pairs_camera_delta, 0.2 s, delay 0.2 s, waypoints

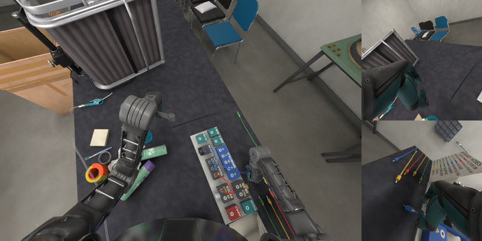R 430 334 763, -9 38 92, 27 90 -35, 11, tips 17 28 107, 17 66 108, 6 43 74, -10 40 67. L -91 -46 529, 0 36 93, 0 93 -36, 11, tips 18 -28 106, 18 -65 107, 6 -43 75, -10 -41 66. Base. Head 0 69. Camera 895, 0 -36 -93

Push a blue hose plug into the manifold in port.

R: position x=+0 y=+9 z=+7 rotation rx=+0.1 ry=+0.7 rz=+0.0 grip=+1 thumb thumb_x=+0 thumb_y=-1 thumb_z=+1 index index_x=+0 index_y=+1 index_z=+0 middle middle_x=+0 middle_y=+0 middle_z=+0 ring ring_x=+0 ring_y=+0 ring_z=+1 | L: position x=+0 y=+0 z=+0 rotation rx=+0.0 ry=-0.1 rz=+0.0 grip=+1 thumb thumb_x=+0 thumb_y=+1 thumb_z=+0 index index_x=+0 index_y=+0 index_z=+0 middle middle_x=+0 middle_y=+0 middle_z=+0 ring ring_x=+0 ring_y=+0 ring_z=+0 | base forward=+0 left=+0 turn_left=+0.0
